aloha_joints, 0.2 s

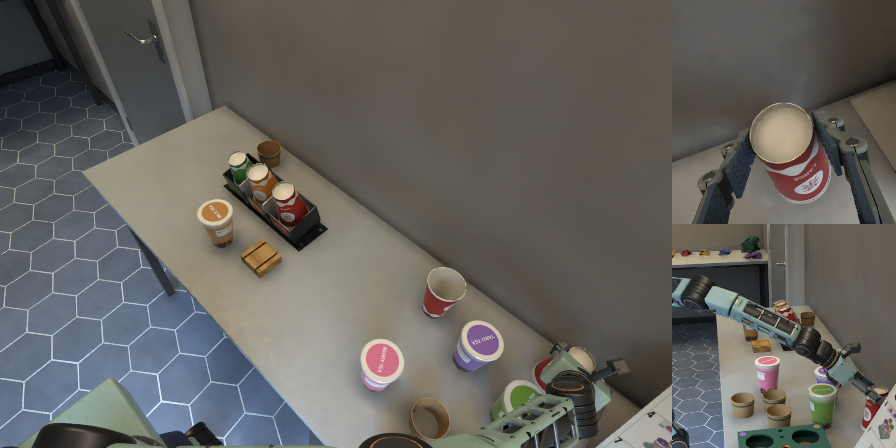R joints 51 80 40 45 -9 19 -43, 783 -434 113, 76 -9 -64, -12 -99 0, 62. Torso joints 407. Base. Camera 178 -221 915, 49 40 -78, 69 -72 6
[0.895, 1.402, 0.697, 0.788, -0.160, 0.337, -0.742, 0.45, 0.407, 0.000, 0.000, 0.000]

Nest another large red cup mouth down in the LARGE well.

[0.892, 1.405, 0.695, 0.783, -0.160, 0.339, -0.741, 0.41, 0.407, 0.000, 0.000, 0.000]
